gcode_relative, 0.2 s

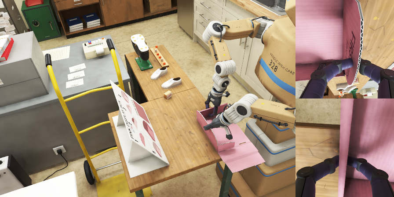R 402 -115 24, 18 -6 -98, 1 100 -6, 3, tips 0 -11 143, 0 8 143. L 470 25 89, 10 -51 -86, 99 4 10, 0, tips 0 21 144, 0 8 139. Base. Camera 930 716 1026, -17 -73 -67, -94 31 -10

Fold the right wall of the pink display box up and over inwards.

T1 G91 G1 X0.2 Y-0.3 Z5.7 A1.3 B-0.3 C0.0 S4.1
T1 M100 (thumb) 0.0 -12.8 4.9
T1 M100 (index) 0.0 18.3 8.8
T2 G91 G1 X0.4 Y0.0 Z-0.3
